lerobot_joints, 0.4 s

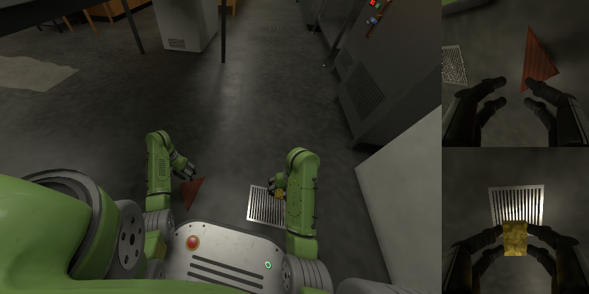R joints -5 -28 64 80 115 154 30, 421 -169 205, 1 0 -100, 1 100 0, 32, tips 18 -24 146, 18 24 146, -18 24 145, -18 -24 145. L joints 24 -23 63 64 139 149 8, 417 261 167, -3 -35 -93, 5 93 -36, 27, tips 18 21 147, 18 -22 147, -18 -22 147, -18 22 147. Torso joints 36. Base. Camera 104 18 876, 59 15 -79, 24 -97 0
{"right_j1.pos": -4.8, "right_j2.pos": -27.8, "right_j3.pos": 63.5, "right_j4.pos": 79.7, "right_j5.pos": 114.8, "right_j6.pos": 153.8, "right_j7.pos": 30.2, "right_grip.pos": 25, "right_thumb_x.pos": 18.0, "right_thumb_y.pos": -24.3, "right_thumb_z.pos": 145.9, "right_index_x.pos": 18.4, "right_index_y.pos": 23.6, "right_index_z.pos": 145.6, "right_middle_x.pos": -18.4, "right_middle_y.pos": 23.6, "right_middle_z.pos": 145.3, "right_ring_x.pos": -18.4, "right_ring_y.pos": -24.1, "right_ring_z.pos": 145.3, "left_j1.pos": 23.9, "left_j2.pos": -22.6, "left_j3.pos": 62.9, "left_j4.pos": 64.1, "left_j5.pos": 138.8, "left_j6.pos": 149.2, "left_j7.pos": 8.2, "left_grip.pos": 22, "left_thumb_x.pos": 18.2, "left_thumb_y.pos": 21.4, "left_thumb_z.pos": 147.0, "left_index_x.pos": 18.4, "left_index_y.pos": -21.8, "left_index_z.pos": 146.9, "left_middle_x.pos": -18.4, "left_middle_y.pos": -22.1, "left_middle_z.pos": 146.9, "left_ring_x.pos": -18.4, "left_ring_y.pos": 21.8, "left_ring_z.pos": 146.8, "t1.pos": 36.3, "forward.pos": 0.0, "left.pos": 0.0, "turn_left.pos": 0.0}

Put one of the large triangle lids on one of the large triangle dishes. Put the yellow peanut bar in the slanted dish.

{"right_j1.pos": -4.9, "right_j2.pos": -27.8, "right_j3.pos": 63.5, "right_j4.pos": 79.7, "right_j5.pos": 114.7, "right_j6.pos": 153.8, "right_j7.pos": 30.2, "right_grip.pos": 13, "right_thumb_x.pos": 18.2, "right_thumb_y.pos": -8.2, "right_thumb_z.pos": 140.8, "right_index_x.pos": 20.4, "right_index_y.pos": -2.4, "right_index_z.pos": 135.6, "right_middle_x.pos": -16.4, "right_middle_y.pos": -2.4, "right_middle_z.pos": 134.3, "right_ring_x.pos": -16.4, "right_ring_y.pos": 3.9, "right_ring_z.pos": 133.3, "left_j1.pos": 38.5, "left_j2.pos": -4.3, "left_j3.pos": 55.2, "left_j4.pos": 39.8, "left_j5.pos": 143.0, "left_j6.pos": 152.2, "left_j7.pos": -11.7, "left_grip.pos": 21, "left_thumb_x.pos": 18.1, "left_thumb_y.pos": 21.5, "left_thumb_z.pos": 146.9, "left_index_x.pos": 18.4, "left_index_y.pos": -21.9, "left_index_z.pos": 146.9, "left_middle_x.pos": -18.4, "left_middle_y.pos": -22.2, "left_middle_z.pos": 146.8, "left_ring_x.pos": -18.4, "left_ring_y.pos": 22.3, "left_ring_z.pos": 146.8, "t1.pos": 36.4, "forward.pos": 0.0, "left.pos": 0.1, "turn_left.pos": 0.0}
